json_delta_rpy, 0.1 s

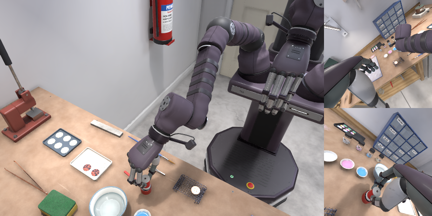R 865 -240 59, 8 -5 -100, 96 -25 9, 10, tips 15 27 140, 24 52 141, 6 52 140, -10 36 58, -23 36 52. L 564 -7 295, 0 0 -100, -100 0 0, 114, tips 15 24 137, 21 -109 141, 4 -109 141, -13 -110 136, -28 -111 118. Camera 1172 20 719, -62 -40 -67, -54 84 0

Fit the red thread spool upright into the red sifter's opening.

{"right": {"position": {"x": 0.2, "y": 0.3, "z": -2.2}, "grip": 0.00}}
